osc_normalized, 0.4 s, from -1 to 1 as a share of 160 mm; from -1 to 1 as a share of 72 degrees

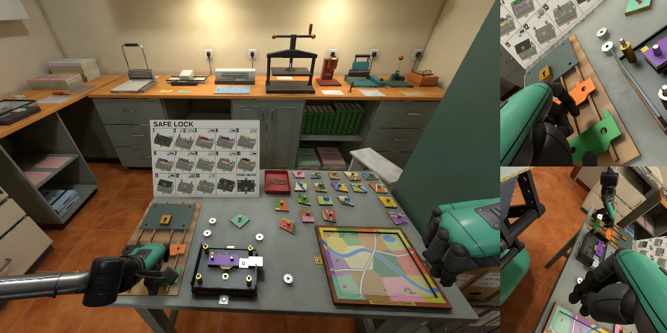R 296 -260 1082, 0 0 -100, -2 100 0, 0, tips 15 59 118, 24 48 125, 5 40 120, -10 42 60, -21 41 54. L 362 275 835, 1 0 -100, -99 -11 -1, 30, tips 16 -16 107, 16 -78 108, 6 -44 75, -10 -40 66, -22 -39 60. Base. Head 6 34. Camera 109 10 1399, 80 9 -60, 11 -99 -1

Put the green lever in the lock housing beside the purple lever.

[0.000, 0.000, 0.000, 0.000, 0.000, 0.000, 1.00, 0.000, 0.000, 0.000, 0.000, 0.000, 0.000, 0.000, 0.000, 0.000, 0.000, 0.000, 0.000, 0.000, 0.000, 0.000, -0.005, 0.001, -0.084, 0.000, 0.000, 0.000, 0.37, 0.000, 0.000, 0.000, 0.000, 0.000, 0.000, 0.000, 0.000, 0.000, 0.000, 0.000, 0.000, 0.000, 0.000, 0.000, 0.000, 0.000, 0.000, 0.000, 0.000]
